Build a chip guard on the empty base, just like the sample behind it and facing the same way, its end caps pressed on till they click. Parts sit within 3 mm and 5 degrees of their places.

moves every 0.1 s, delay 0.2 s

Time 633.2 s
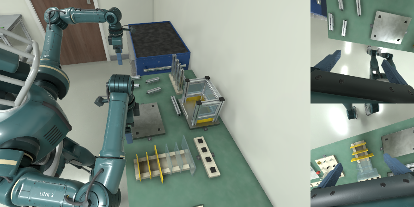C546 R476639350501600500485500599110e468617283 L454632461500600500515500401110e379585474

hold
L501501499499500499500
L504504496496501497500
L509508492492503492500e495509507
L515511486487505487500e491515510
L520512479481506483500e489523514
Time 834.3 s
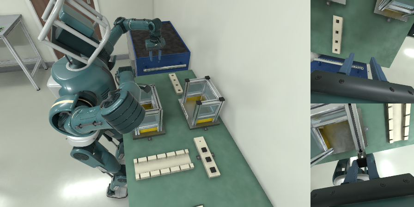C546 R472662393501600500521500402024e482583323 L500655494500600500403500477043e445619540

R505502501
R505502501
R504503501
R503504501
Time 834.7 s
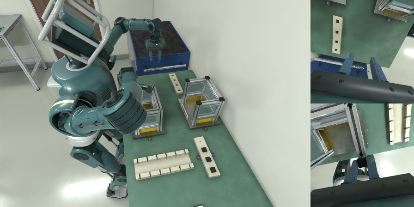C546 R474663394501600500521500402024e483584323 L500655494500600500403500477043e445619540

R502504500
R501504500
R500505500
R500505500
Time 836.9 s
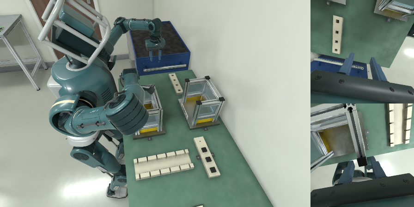C546 R477663394501600500523500403043e484585323 L500655495500600500403500477043e445619540

R538502489500482500500
R539503489500481500500
R538504489500481500500
R538506489500481500500e504513493
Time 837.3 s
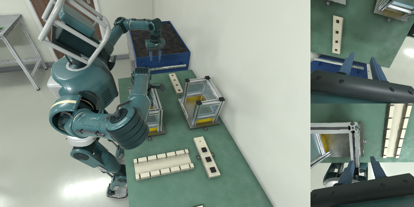C546 R490660390501600500545500411043e485590317 L500655494500600500403500477043e445619540

R538509489500481499500
R538511489500481499500
R538516489500481499500
R538521489500481499500
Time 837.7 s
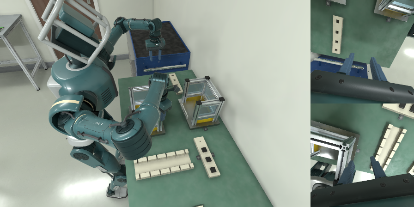C546 R507663385500600501569500427043e487597313 L500655494500600500403500477043e445619540

R538525489500481500500
R538526489500481500500
R538526489500480499500
R538526490500480499500
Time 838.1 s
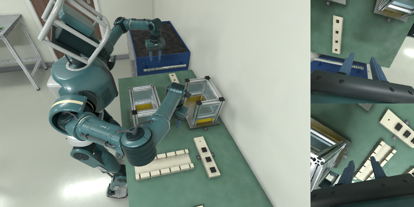C546 R524673380500600501587500450043e491606313 L500655494500600500403500477043e445619540

R538526490500481499500e510516511
R538526489500481499500e510515513
R538526490500481499500
R538526490500481499500
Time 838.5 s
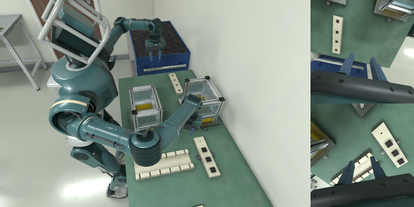C546 R541684375500600500597500477043e495614317 L500655494500600500403500477043e445619540

R538525490500481499500
R537524490500481499500
R531520492500484499500
R524515495500488499500
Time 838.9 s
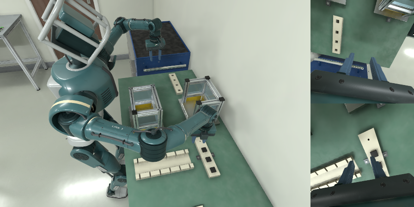C546 R558695371500600500600500506043e500623324 L500655494500600500403500477043e445619540

R514508498
hold
hold
R500500501500500500500
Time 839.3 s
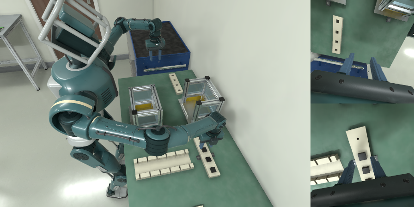C546 R567701368500600500598500520043e503630332 L500655495500600500403500477043e445619540

hold
hold
R500510500
R499520500
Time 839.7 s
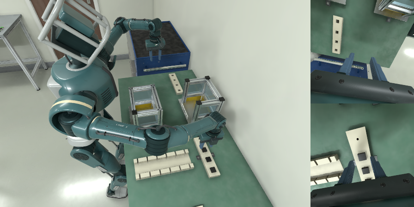C546 R567701369500600500598500520043e503630333 L500655494500600500403500477043e445619540

R499522500
R500517500
R499510500
R500503500
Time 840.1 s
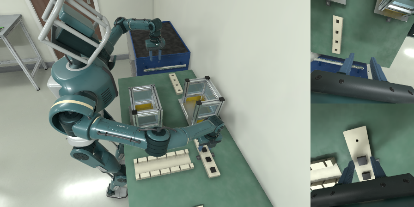C546 R567709369500600500598500520043e503634334 L500655494500600500403500477043e445619540

hold
R500500500500499500460
R500500500500499500460
R500500500500500500460
R500500500500500500467
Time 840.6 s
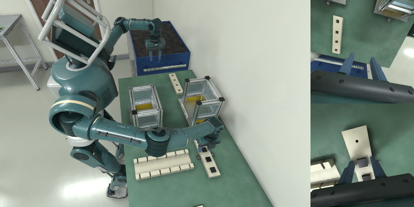C546 R567710369500600500598500521042e503635334 L500655494500600500403500477043e445619540

hold
hold
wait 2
R499487501
R495473504
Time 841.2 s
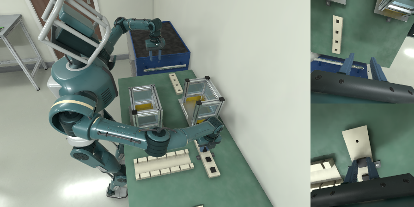C546 R567710369500600500598500521024e503635334 L500655494500600500403500477043e445619540

R483466512
R472466519
R467466522
R466466523501501501500e494474489
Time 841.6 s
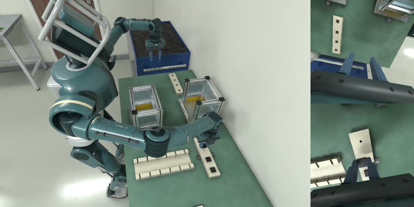C546 R563701371501600500598499521024e502629330 L500655494500600500403500477043e445619540

R466466523
R466466523
R466466524
R466467524
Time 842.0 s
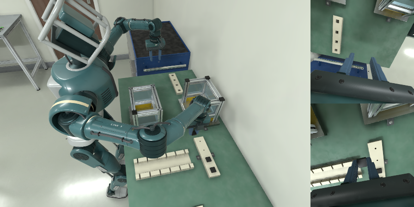C546 R548686381501600501598499521024e499618325 L500655494500600500403500477043e445619540

R466467524
R465467524
R464471525
R462477527e497480512
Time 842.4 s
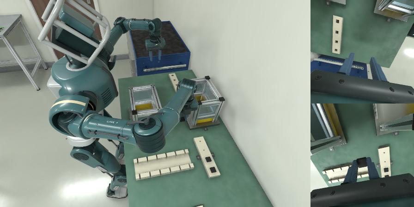C546 R533671391501600500598499521024e497609325 L500655494500600500403500477043e445619540

R459487528
R457495530500500500500
R456499530
R456500530
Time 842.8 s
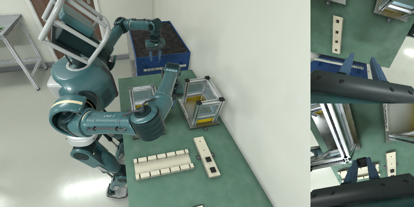C546 R516661402501600500598499521024e496601330 L500655494500600500403500477043e445619540

R456500530
R457500530
R456499530e497488535
R456499530e495487537
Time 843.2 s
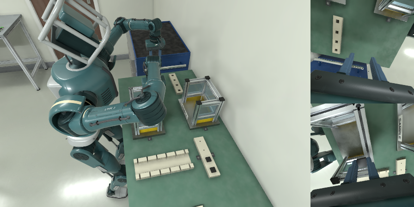C546 R496661416501600500598499521024e497597341 L500655494500600500403500477043e445619540

R456499530
R458500529
R467501523
R478501516
